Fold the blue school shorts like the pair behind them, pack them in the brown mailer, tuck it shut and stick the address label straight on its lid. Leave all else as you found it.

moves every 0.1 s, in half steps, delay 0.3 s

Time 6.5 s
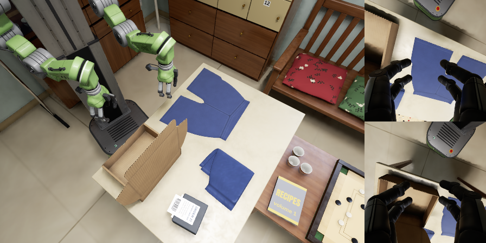C559 R414692379501600500527500596055t518464647i518535647m482535647r482465647e351654416 L481692410499600499528501596055t518536647i518465647m482465647r482535647e434655464

B511555484
B511559483
B512562482
B513563481
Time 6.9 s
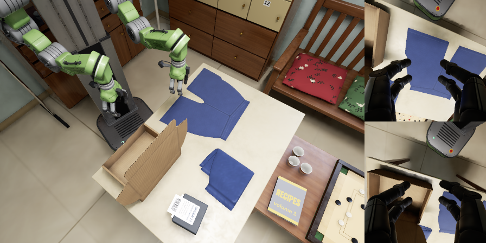C559 R427692386501600500531500595055t518464647i518535647m482535647r482465647e365654425 L495693415498600499532501595055t518536647i518465647m482465647r482535647e449655469

B513562481
B512560482
B511557483
B510553484
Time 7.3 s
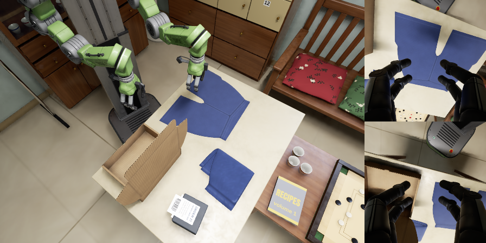C559 R445692395501600500536500593055t518464647i518535647m482535647r482465647e385654437 L515692420498600499537501593055t518536647i518465647m482465647r482535647e472655477

B509547486
B507539488
L494498499 B506531491
B504523493
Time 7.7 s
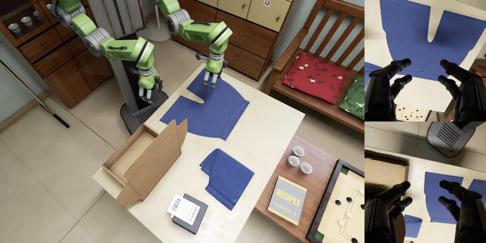C559 R464692402501600500540500591055t518464647i518535647m482535647r482465647e405654447 L535693424498600499542502591055t518536647i518465647m482465647r482535647e494655483

B503513496
hold
hold
hold
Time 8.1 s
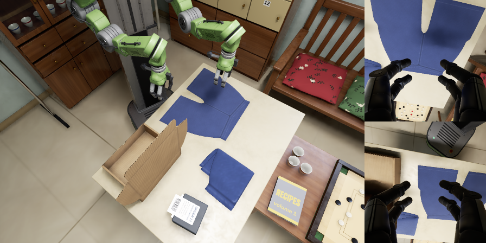C559 R474692406501600500543500590055t518464647i518535647m482535647r482465647e417654453 L546693426498600499544502590055t518536647i518465647m482465647r482535647e506655486

hold
hold
hold
Rt500503500i500497500m500497500r500503500 L504500484i500501500m500501500r500499500
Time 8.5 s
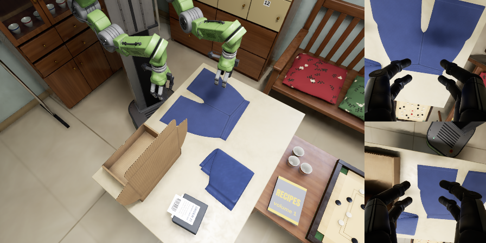C559 R474692406501600500543500590055t518464647i518535647m482535647r482465647e418654453 L546693425498600499544501590055t518536647i518465647m482465647r482535647e507655486

R499498502500502500500t500507499i500490498m500490498r500510498 L502500462t500494499i500509498m500509498r500491498e511486470
R498498499t500502500i500498500m500498500r500502500 L503496438t500498500i500503500m500503500r500497500e517474455
R499498497500502500500t500506499i500491498m500491498r500509498e501490498 L504496423t500494499i500508499m500508499r500492499e522474441
R499500497500502500500t500499501i500503501m500503501r500497501e500490500 L507496413t500500501i500498501m500498501r500502501e524474433
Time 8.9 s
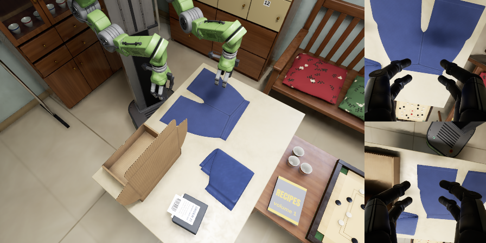C559 R474692406501600500543500590054t518465647i518535647m482535647r482465647e418654453 L546693424498600499544502590055t518536647i518465647m482465647r482535647e508655485

R500500500500504500500e500492500 L507498413t500501500
Re501494498 L507496413
R500498500500502500500t500499500 L507496413496500498500i500498500m500498500r500502500
R500498500500502500500 L507496413
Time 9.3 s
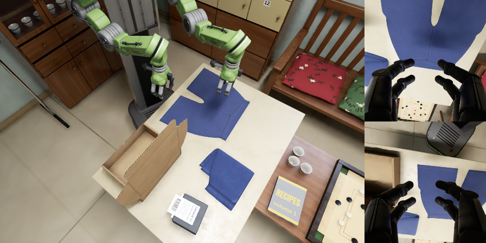C559 R475692406500600500545500589041t518471646i518528646m482528646r482472646e418652453 L548693409498600500544501590043t518530646i518472646m482472646r482528646e512650473

R500498500500504500500 L507496418
L506496438
L504496459
L500498479496502498500
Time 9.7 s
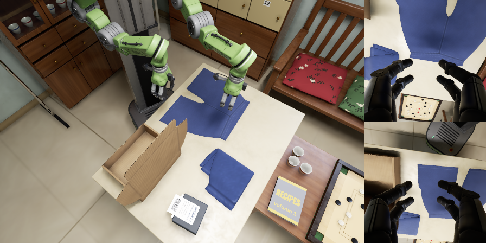C559 R475692405500600500547500588048t518468647i518532647m482532647r482468647e418651453 L550693391498600500544501590049t518533646i518468647m482468647r482532647e517642458

hold
hold
R499498502
Re504498497 Le501494498
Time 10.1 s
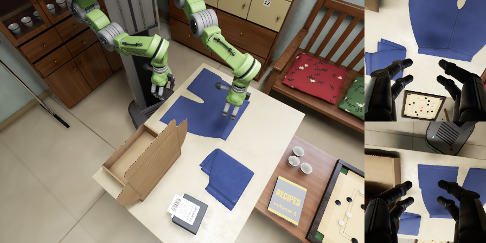C559 R475692405500600500548500588048t518468647i518532647m482532647r482468647e418651453 L551693381498600500545501589049t518533646i518468647m482468647r482532647e519635450

R500506500 L499504502
R499516502e501516498 L499516502e501512498
R499530502e501530498 L498530504e501530498
R499540502e501540498 L498540504e501540498
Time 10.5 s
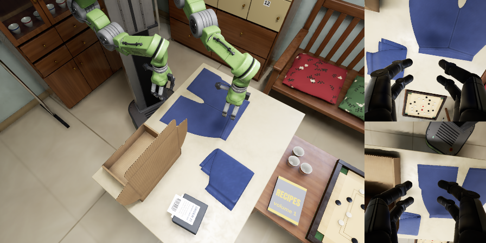C559 R475692405500600500548500588048t518468647i518532647m482532647r482468647e418651453 L551693381498600499545502589049t518533646i518468647m482468647r482532647e519635450

R499548502e501548498 L499546502e501542498
R497552501e500552500 L499552502e502546496
R497550501e501550498 L499548502e501546498
R499548502e501548498 L499546502e501544498
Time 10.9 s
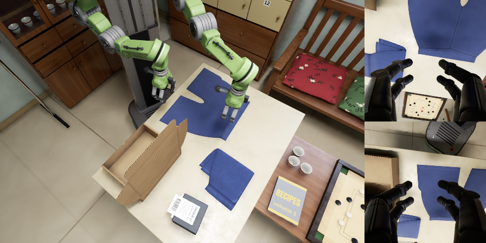C559 R475698405500600500548500588048t518468647i518532647m482532647r482468647e418657453 L551699381498600499545502589049t518533646i518468647m482468647r482532647e519640450

R498544504e503546499 L498544504e501544498
R498542504e503544499 L498542504e501544498
R499542502e503544499 L499542502e502542496
R499544502e504544497 L499542502e502542496
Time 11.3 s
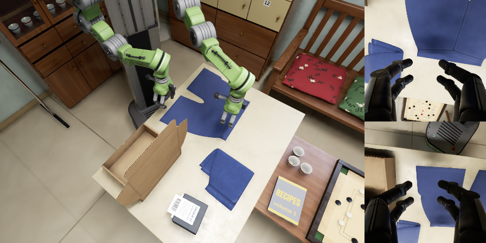C559 R475709405500600500548500588048t518468647i518532647m482532647r482468647e418667453 L551710380498600499545502589049t518533646i518468647m482468647r482532647e519650450

R499546502e503546499 L499544502e501542498
R499542502e503544499 L499540502e501542498
R499540502e503544499 L498540504e501542498
R499542502e503544499 L496542503e501542498
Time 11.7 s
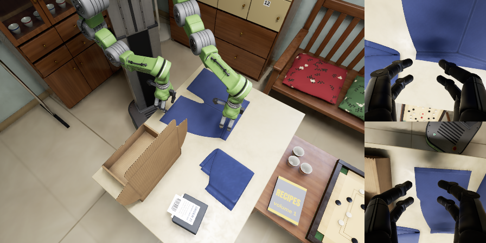C559 R475718405500600500548500588048t518468647i518532647m482532647r482468647e418677453 L551719381498600499545502589049t518533646i518468647m482468647r482532647e519660450

R499544502e503544499 L496542503e501540498
R499540502e503542499 L499540502e502540496
R499532502e504538497 L499532502e502538496
R499522502e504528497 L499520502e502530496
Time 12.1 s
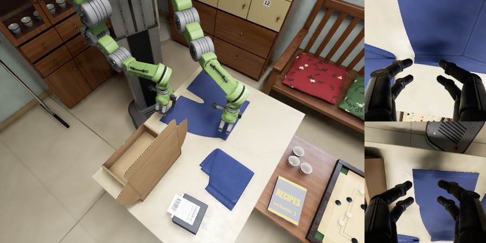C559 R475727405500600500548500588048t518468647i518532647m482532647r482468647e418686453 L551728381498600499545502589049t518533646i518468647m482468647r482532647e519669450

hold
L499500502
hold
hold
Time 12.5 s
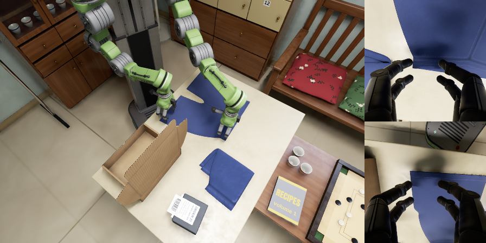C559 R475735405500600500548500588048t518468647i518532647m482532647r482468647e418694453 L551735381498600499545502589049t518533646i518468647m482468647r482532647e519678450

hold
hold
R499504502 L498504504
R499510502 L497506505
R499512502 L496510507
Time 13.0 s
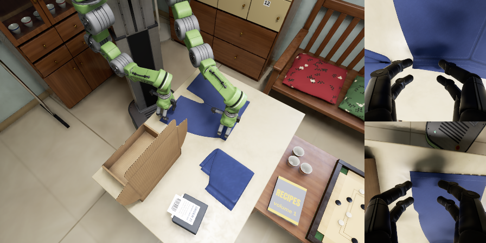C559 R475735405500600500548500588048t518468647i518532647m482532647r482468647e418694453 L551736380498600499545502589049t518533646i518468647m482468647r482532647e519678450

R499512502 L497510505
R500510504 L497510505
R500510504 L497510505
R499510502 L496510507
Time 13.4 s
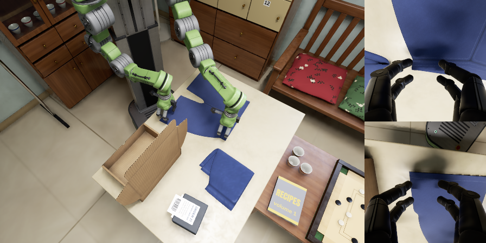C559 R475737405500600500548500588048t518468647i518532647m482532647r482468647e418695453 L550737381498600499545502589049t518533646i518468647m482468647r482532647e519679451

R500512500 L496510507
R499512502 L497508505
R499510502498500499500 L497510505
R499510502 L497510505
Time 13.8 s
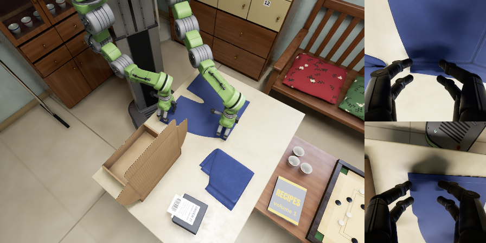C559 R475739406500600500548500588048t518468647i518532647m482532647r482468647e418696453 L550740382498600499545502589049t518533646i518468647m482468647r482532647e518680452

R499510502 L497508505
R498508504 L498506504
R498508504 L498506504
R499506502 L499506502
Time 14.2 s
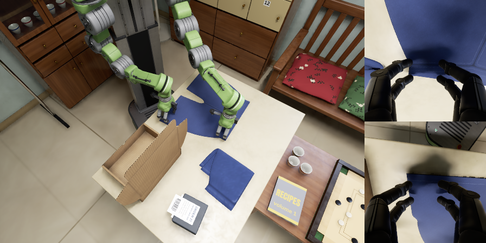C559 R475742406500600499548501588048t518468647i518532647m482532647r482468647e418698454 L550742383498600499545502589049t518533646i518468647m482468647r482532647e518682452

R500506500 L499506502
R499506502 L499506502
R499506502 L498506504
R499506502 L499504502
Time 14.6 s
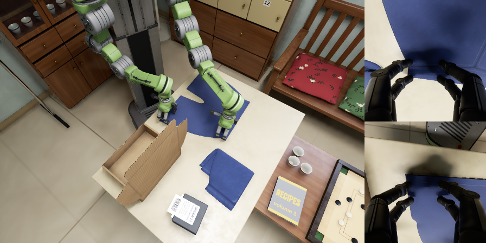C559 R475743406501600499548501588048t518468647i518532647m482532647r482468647e417699454 L550744383498600499545502589049t518533646i518468647m482468647r482532647e518682453

R499506502 L499504502
R497506501 L499504502
R498506499 L499506502
R497506501 L499506502
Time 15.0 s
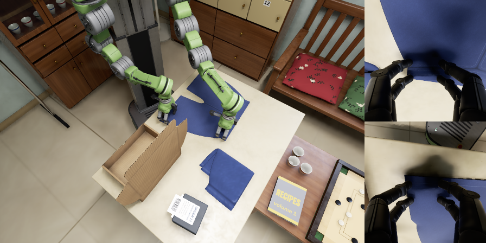C559 R475745406500600499548501588048t518468647i518532647m482532647r482468647e417700454 L550745383498600499545502589049t518533646i518468647m482468647r482532647e518683453

R499506502 L499506502
R499510502 L499508502
R497498501 L499498502
hold
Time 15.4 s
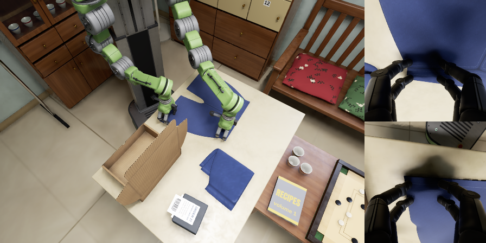C559 R475746406501600499548500588049t518468647i518532647m482532647r482468647e417700454 L550746383499600499545502589049t518533646i518468647m482468647r482532647e518683452

hold
hold
R499500502
hold
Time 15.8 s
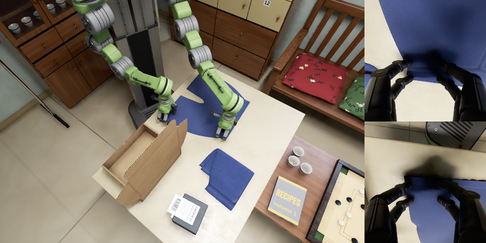C559 R475746406501600499548500588049t518468647i518533647m482533647r482467647e417700454 L550746383499600499545502589049t518533646i518468647m482468647r482532647e518683452

hold
R499502502 L499502502m500499500
R499504502 L497504501
R497504501
L499504502
L499506502
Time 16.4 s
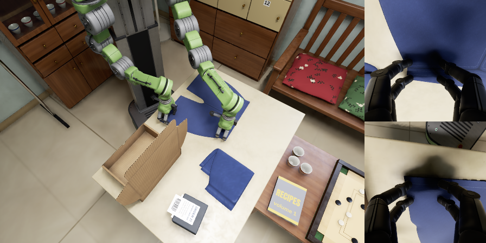C559 R475746406501600499548500588049t518468647i518532647m482532647r482467647e417700454 L550746383499600499545502589049t518533646i518468647m482468646r482532647e518683452

R499506502
hold
hold
Rt500503500i500498500m500498500r500503500 Lt500498500i500502500m500501500r500498500
Rt500505500i500495500m500495500r500505500 Lt500495500i500505500m500504500r500495500
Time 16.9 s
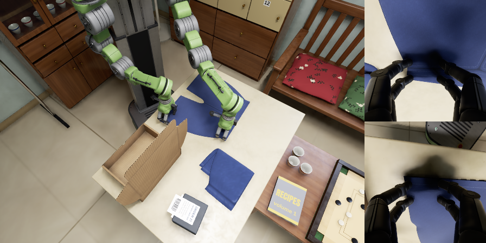C559 R475746406501600499548500588048t518468647i518532646m482532647r482467647e417700454 L550746383499600498545502589049t518533646i518468647m482468646r482532646e518683452

Rt500505500r500505500
Rt500505500i500495500m500495500r500505500 Lt500495500i500505500m500504500
R498504499t500505500i500495500m500495500r500505500 Lt500495500i500505500m500504500r500495500
Rt500505500i500495500m500495500r500505500 Lt500495500i500505500m500504500
Rt500505500i500495500m500495500r500505500 Lt500495500i500505500m500504500r500496500
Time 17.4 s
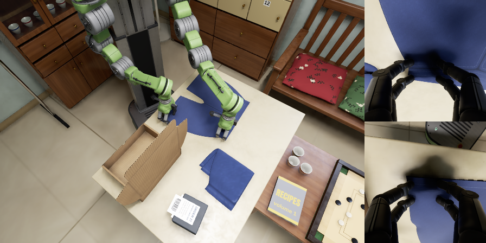C559 R475746406501600499548500588041t518473647i518529646m482529647r482471647e417700454 L550746383499600498545502589042t518529646i518471647m482470646r482530646e518683452

R497506501t500505500i500496500m500495500r500505500 Lt500495500i500505500m500504500r500496500
Rt500505500i500496500m500495500r500505500 Lt500495500i500505500m500504500r500496500
Rt500505500i500496500m500495500r500505500 Lt500495500i500505500m500504500r500496500
Rt500505500i500496500m500495500r500505500 Lt500495500i500505500m500504500r500496500
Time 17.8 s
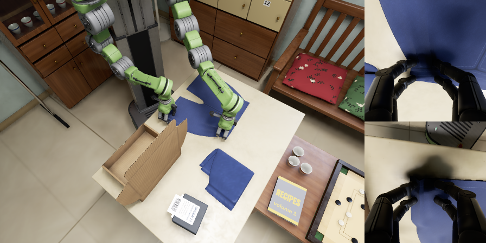C559 R475746406501600499548500588030t518479647i518524646m482524647r482476647e417700454 L550746382499600498545502589031t518523647i518476647m482474646r482527646e518683452

Rt500505500i500496500m500495500r500505500 Lt500495500i500505500m500504501r500496501
Rt500505500i500496500m500495500r500505500 Lt500495500i500505500r500496501
Rt500505500i500496501m500495500r500505500 L498506504t500495500i500505500m500504500r500496500
Rt500505500i500496501m500495500r500505500 Lt500495500i500505500m500505500r500495500
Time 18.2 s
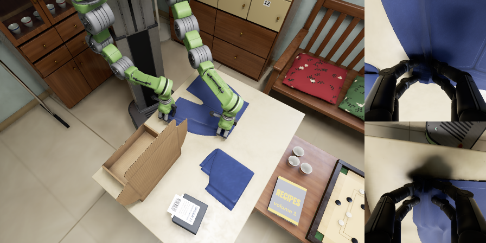C559 R475746406501600499548500588019t518485647i518520646m482520646r482482647e417700454 L550746383499600499545502589020t518517647i518482647m482479646r482522646e518683452

Rt500505500i500496500m500495500r500505500 Lt500495500i500505500m500505500r500495500
Rt500505500i500495500m500495500r500505500 Lt500494500i500505500m500504500r500496500
Rt500505500i500495500m500495500r500505500 Lt500494500i500505500m500504500r500496500
Rt500506500i500495500m500495500r500505500 Lt500494499i500506499m500504500r500496500
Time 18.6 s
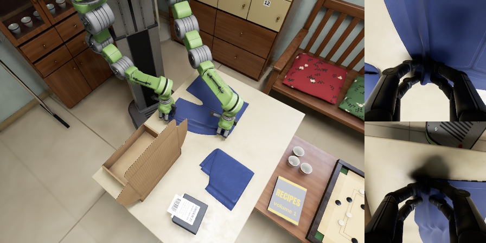C559 R475746406501600499548500588009t518491647i518516647m482515647r482487647e417700454 L550746383499600498545502589009t518512647i518487647m482484646r482518646e518683452

R497506501t500504499i500499499m500494499r500506499 Lt500493499i500506499m500504500r500496500
Rt500501499i500499499m500493499r500507499 Lt500498499i500502499m500504500r500496500
Rm500497499r500507499 Lt500499499m500505500r500495500
Rt500505498i500496499m500495498r500505498 Lm500505500r500495500
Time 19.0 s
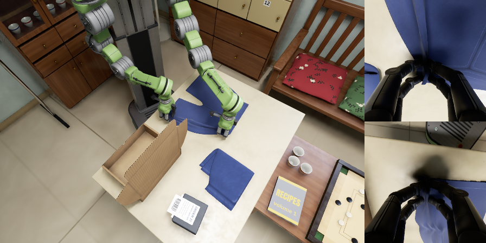C559 R475746406501600499548500588005t518494648i518515647m482513648r482490648e417700454 L550746383499600498545502589002t518507647i518489647m482488646r482513646e518683452

Rt500511495i500487495m500486494r500513493 Lm500505500r500495500
Rt500519490i500475488m500473486r500525485 Li500501500m500506500r500499500
Rt500527483i500463478m500462476r500536475 Lt500498499i500502499m500503499r500497499
Rt500528482i500461476m500460474r500538473 Lt500489495i500514494m500514493r500485493
Lt500480489i500528485m500527484r500471484
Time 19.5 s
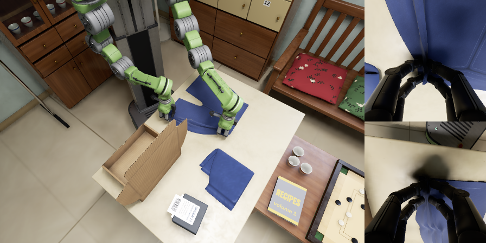C559 R475746406501600499548500588004t518496647i518516647m482512647r482492647e417700454 L550746383499600498545502589003t518508647i518489647m482491647r482511647e518683452

Lt500472482i500538474m500538473r500461473
Li500538474r500461474
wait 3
Re500504500 L499506502502498501500e502486496
hold
hold
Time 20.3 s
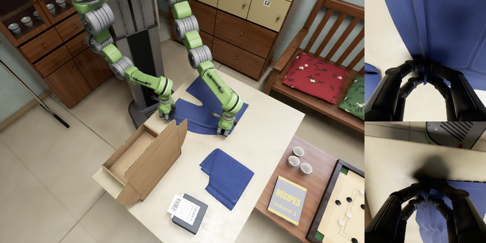C559 R475746406501600499548500588002t518497646i518515646m482510646r482493646e417700454 L550746383499600498545502589000t518506647i518491646m482493646r482510646e518683452

hold
hold
R497494501500502500500 L498502504
R499480502 L498496504499502502500
R502464505499502497500 L502484505499504502500
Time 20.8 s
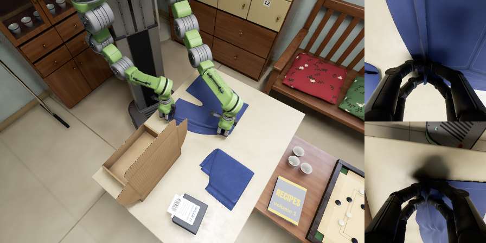C559 R475746406501600499548501588002t518497646i518515646m482510646r482493646e417701454 L550746382499600499545502590000t518506647i518491646m482493646r482510646e518681452

R504450509498502495500 L502474508498504504500
R507444513498502492500 L502468508495504504500
R509446516499502493500 L504470509494504503500
R512448520499502493500 L505474512491504504500
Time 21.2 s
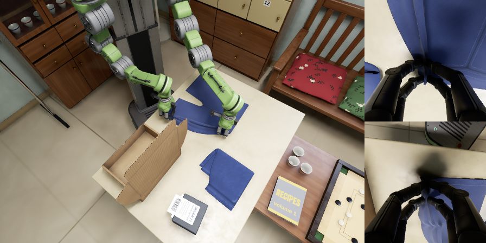C559 R476741406502600499549500587002t518497646i518514646m482510646r482493646e417699454 L550744383498600498546502589000t518506647i518491646m482493646r482510646e518681453

R513450523499502493500 L507476513491502504500
R515452526499502493500 L509478514490502506500
R516456529501504494500 L510478515489504508500
R520460531501504494500 L513478518487504507500
